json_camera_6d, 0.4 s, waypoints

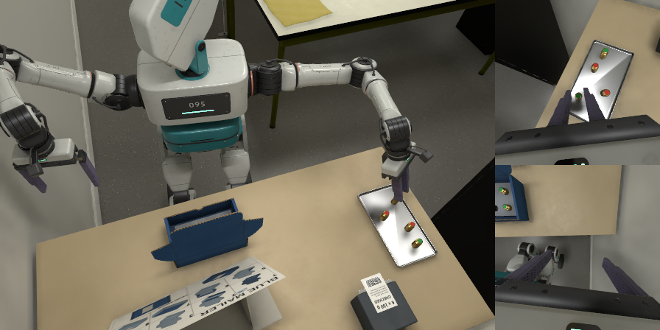R -484 52 976, -2 55 84, -99 12 -10, 128. L 486 88 1136, 32 72 62, -63 64 -43, 31. Base. Camera 1057, 2 -55 -84
{"right": {"position": [-0.484, 0.052, 0.976], "rotation": [0.152, 0.827, -0.542, -0.988, 0.118, -0.097], "gripper": 0.128}, "left": {"position": [0.486, 0.088, 1.136], "rotation": [0.709, 0.252, -0.659, -0.631, 0.644, -0.432], "gripper": 0.031}, "base": [0.000, 0.000, 0.000]}

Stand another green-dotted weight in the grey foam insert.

{"right": {"position": [-0.484, 0.052, 0.976], "rotation": [0.152, 0.827, -0.542, -0.988, 0.118, -0.097], "gripper": 0.128}, "left": {"position": [0.482, 0.098, 1.161], "rotation": [0.709, 0.253, -0.658, -0.631, 0.645, -0.432], "gripper": 0.031}, "base": [0.000, 0.000, -0.001]}
